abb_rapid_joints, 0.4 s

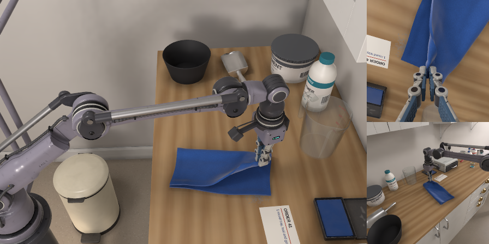R joints -10 55 91 0 90 -8, 634 111 977, -1 0 -100, -32 95 0, 4. Camera 449 -498 1761, -1 69 -72, 100 -2 -4
MoveAbsJ [-10.0,55.3,90.7,-0.2,90.3,-8.5], vmax, fine, tool0;
g_MoveTo 3.8;

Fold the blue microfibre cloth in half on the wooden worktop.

MoveAbsJ [-7.6,57.3,97.8,-0.2,90.3,-11.3], vmax, fine, tool0;
g_MoveTo 0.0;
